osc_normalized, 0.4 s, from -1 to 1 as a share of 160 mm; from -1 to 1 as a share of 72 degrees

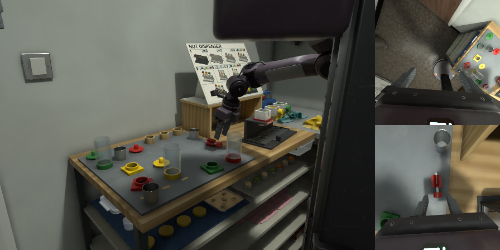R 234 -464 72, 28 -10 -96, -33 -94 0, 46. L 519 202 458, 0 0 -100, 0 -100 0, 110. Base. Camera 27 487 411, 33 -90 -30, -94 -34 -1

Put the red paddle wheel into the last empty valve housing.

[0.014, -0.003, -0.230, 0.000, 0.000, -0.007, 0.17, 0.000, 0.000, 0.000, 0.000, 0.000, 0.000, -1.00, 0.000, 0.000, 0.000]
